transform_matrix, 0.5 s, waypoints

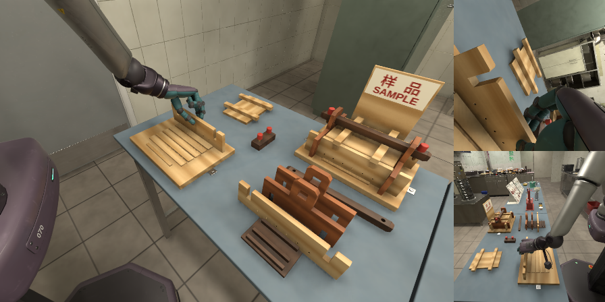R 493 319 86, 31 -41 -86, 89 44 11, 18, tips 15 29 125, 24 62 126, 7 62 125, -10 42 56, -22 42 51. Base. Camera 334 -277 487, 31 68 -67, 91 -41 0
matrix: -0.332 0.891 0.310 0.493 0.800 0.440 -0.408 0.319 -0.499 0.112 -0.859 0.086; gripper: 0.018; thumb: 0.015 0.029 0.125; index: 0.024 0.062 0.126; middle: 0.007 0.062 0.125; ring: -0.010 0.042 0.056; little: -0.022 0.042 0.051
base: 0.000 0.000 0.000

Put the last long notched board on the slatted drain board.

matrix: -0.331 0.891 0.309 0.497 0.801 0.439 -0.407 0.288 -0.499 0.113 -0.859 0.160; gripper: 0.032; thumb: 0.015 0.024 0.125; index: 0.023 0.070 0.126; middle: 0.007 0.070 0.126; ring: -0.010 0.040 0.063; little: -0.022 0.039 0.058
